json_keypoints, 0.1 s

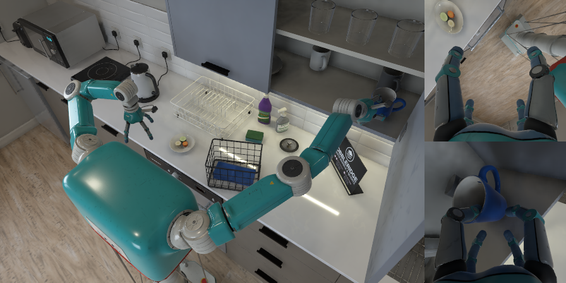R 767 -491 533, 82 -24 -51, -49 15 -86, 56, tips 0 -38 124, 32 0 123, 0 32 123, -32 0 123. L 271 277 396, 0 0 -100, 0 -100 0, 126, tips 0 73 123, 73 0 123, 0 -73 123, -73 0 123. Camera -227 -596 1326, 50 46 -74, 62 -78 -6
{"right": {"points": [668.2, -461.3, 594.3, 785.8, -496.1, 565.7, 748.4, -485.0, 500.2], "thumb": [0.0, -37.9, 123.9], "index": [31.8, 0.0, 123.1], "middle": [0.0, 31.8, 122.9], "ring": [-32.5, 0.0, 122.7]}, "left": {"points": [271.1, 277.3, 516.3, 271.0, 204.3, 396.4, 271.1, 350.4, 396.3], "thumb": [0.0, 72.7, 123.1], "index": [72.8, 0.0, 123.1], "middle": [0.0, -72.8, 123.1], "ring": [-72.8, 0.0, 123.1]}}

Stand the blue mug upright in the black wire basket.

{"right": {"points": [668.2, -461.3, 593.8, 784.8, -495.7, 563.5, 749.6, -485.4, 501.7], "thumb": [0.0, -37.2, 122.8], "index": [26.8, 0.0, 123.1], "middle": [0.0, 27.8, 122.9], "ring": [-28.5, 0.0, 122.7]}, "left": {"points": [271.1, 277.3, 516.3, 271.1, 204.2, 396.3, 271.1, 350.3, 396.3]}}
